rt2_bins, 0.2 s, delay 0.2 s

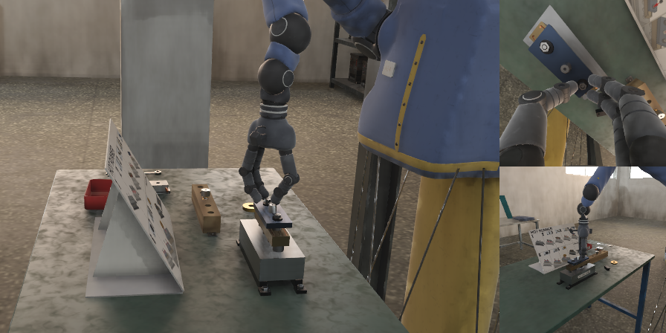R 618 188 156, 0 0 -100, 56 -83 0, 16, tips 0 -20 176, 15 19 178, -15 18 178. Base. Camera 1184 1356 604, -39 -88 -29, -92 39 5

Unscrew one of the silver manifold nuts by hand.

0 129 128 128 127 128 51 227 128 128 128 128 128 128 128 128 128 128 128 128
